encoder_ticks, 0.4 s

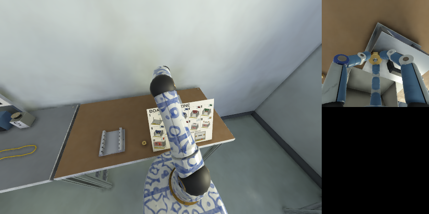R joints -14 48 -30 75 26 63 79, 621 -35 966, 0 1 -100, -15 -99 -1, 23, tips 0 -20 144, 17 9 145, -16 11 145. Torso joints 573. Base. Camera 16 132 1595, 64 -16 -75, -24 -97 0
1892,2597,1706,2902,2340,2768,2950,23,0,-20,144,17,9,145,-16,11,145,573,0,0,2048

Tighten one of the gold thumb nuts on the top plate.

1885,2599,1694,2900,2350,2772,3006,8,0,6,129,-16,-10,119,14,-10,120,573,0,0,2048
